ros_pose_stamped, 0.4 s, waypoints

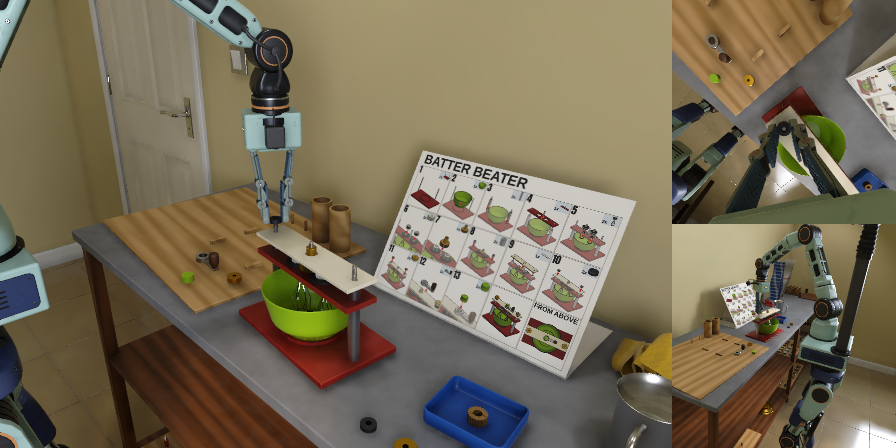R 478 -170 203, 0 1 -100, 87 -48 -1, 21. Base. Camera -59 -905 559, 63 67 -39, 73 -68 0
pose: {position: {x: 0.4778, y: -0.1696, z: 0.2033}, orientation: {x: -0.862, y: -0.508, z: 0.000, w: 0.003}}
gripper: {position: 0.0212}
base: {forward: 0.0000, left: 0.0000, turn_left: 0.000}

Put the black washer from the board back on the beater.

pose: {position: {x: 0.4779, y: -0.1695, z: 0.1823}, orientation: {x: -0.862, y: -0.508, z: 0.000, w: 0.003}}
gripper: {position: 0.0000}
base: {forward: -0.0001, left: -0.0002, turn_left: 0.000}
